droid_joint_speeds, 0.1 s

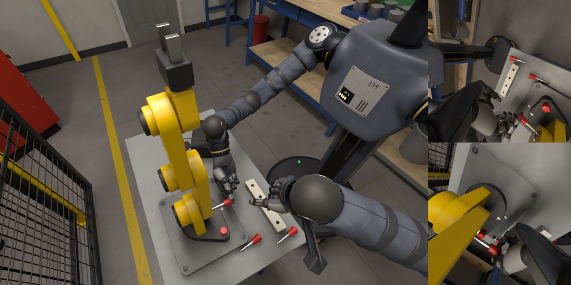R joints 48 10 -35 82 65 -84 135, 595 58 136, 9 98 -17, 3 -18 -98, 8, tips 16 32 124, 16 63 125, 7 45 63, -10 43 56, -22 42 51. L joints 82 42 -69 91 109 -93 -152, 545 130 217, 42 -58 -70, 84 -5 55, 26, tips 16 -18 124, 15 -75 125, 6 -44 74, -10 -40 66, -21 -39 59. Torso joints 580. Camera 733 285 726, -25 -59 -77, -90 44 -4

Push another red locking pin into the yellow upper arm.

[0.11, -0.06, 0.01, -0.26, 0.02, 0.02, -0.14, 1.00, 0.000, 0.000, 0.000, 0.000, 0.000, 0.000, 0.000, 0.000, 0.000, 0.000, 0.000, 0.000, 0.000, 0.000, 0.000, 0.00, 0.00, 0.00, -0.01, 0.00, 0.00, 0.00, 0.73, 0.000, 0.000, 0.000, 0.000, 0.000, 0.000, 0.000, 0.000, 0.000, 0.000, 0.000, 0.000, 0.000, 0.000, 0.000, 0.000]
